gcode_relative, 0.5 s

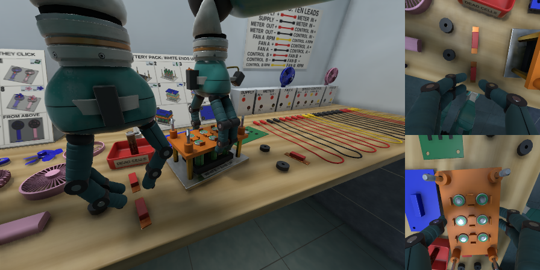R 464 -51 72, 1 0 -100, -89 -46 -1, 86, tips 0 -52 146, 12 50 146, -12 50 146. L 344 71 59, 0 0 -100, 46 -89 0, 20, tips 0 19 145, 12 -18 147, -12 -18 146. Head -6 25. Camera 195 -10 201, 90 -9 -42, -10 -99 0

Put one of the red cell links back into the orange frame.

T1 G91 G1 X-0.1 Y-0.7 Z1.2 A0.0 B0.0 C0.0 S70.9
T1 M100 (thumb) 0.0 -22.1 3.1
T1 M100 (index) 0.0 17.0 2.0
T1 M100 (middle) 0.0 17.0 2.0
T2 G91 G1 X2.0 Y0.8 Z-23.1 A0.0 B0.0 C0.0 S20.4
